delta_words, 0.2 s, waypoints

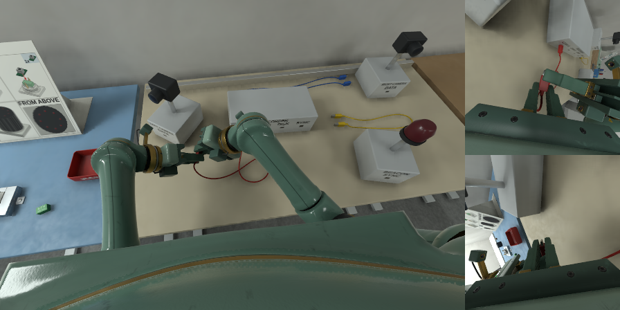R -95 493 283, -68 70 20, 71 70 -5, 11. L -103 498 255, 69 65 32, 70 -71 -7, 16. Base. Camera 595, 0 88 47, 100 0 0

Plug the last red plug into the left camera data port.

R up 1 near 1 open 13 L right 0 tipaway 0 close 16 B500500500
